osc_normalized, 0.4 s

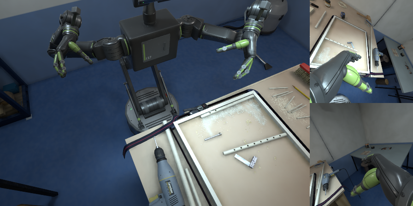R 220 -396 1210, 83 22 -52, 40 -88 26, 96, tips 15 -12 123, 21 106 124, 4 106 125, -13 107 122, -28 104 102. L 466 131 1233, -4 -90 -44, -93 -13 33, 96, tips 15 12 123, 21 -106 124, 4 -106 125, -13 -107 122, -28 -104 102. Camera 799 -320 1743, -48 21 -85, 41 91 -1

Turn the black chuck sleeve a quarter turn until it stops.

[0.000, 0.000, 0.000, 0.000, 0.000, 0.000, -1.00, 0.000, 0.000, 0.000, 0.000, 0.000, 0.000, 0.000, 0.000, 0.000, 0.000, 0.000, 0.000, 0.000, 0.000, 0.000, -0.001, 0.001, -0.002, 0.000, 0.000, 0.000, -0.79, 0.000, 0.000, 0.000, -0.025, 0.000, 0.000, 0.000, 0.276, -0.094, 0.000, 0.263, -0.037, 0.012, 0.150, 0.044]
